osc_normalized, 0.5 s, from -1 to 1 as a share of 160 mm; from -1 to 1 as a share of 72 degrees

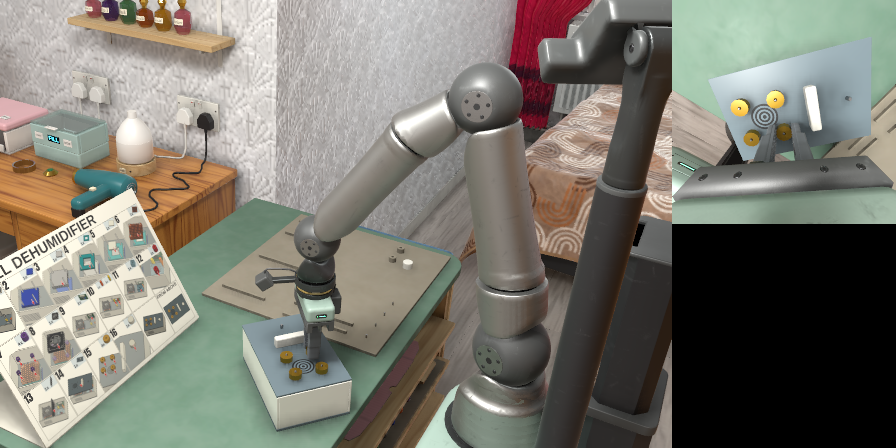R 379 12 101, 1 0 -100, 67 -75 1, 21. Base. Camera -121 943 921, 39 -79 -47, -88 -47 5

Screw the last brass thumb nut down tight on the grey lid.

[0.001, 0.002, -0.001, 0.007, 0.003, -0.823, 0.78, 0.000, 0.000, 0.000]
